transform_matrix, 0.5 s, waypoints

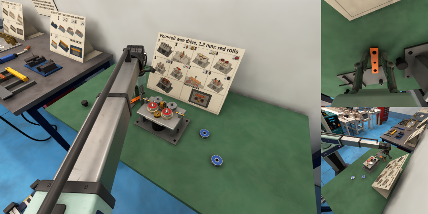R 782 411 22, -8 1 -100, -27 -96 1, 35. Base. Camera 343 -3 546, 58 37 -72, 52 -85 -2
matrix: 0.960 -0.268 -0.084 0.782 -0.269 -0.963 0.008 0.411 -0.083 0.015 -0.996 0.022; gripper: 0.035
base: 0.000 0.000 0.000

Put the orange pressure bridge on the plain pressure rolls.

matrix: 0.960 -0.267 -0.081 0.782 -0.267 -0.964 0.022 0.411 -0.084 0.001 -0.996 0.019; gripper: 0.000
base: 0.000 -0.001 0.000
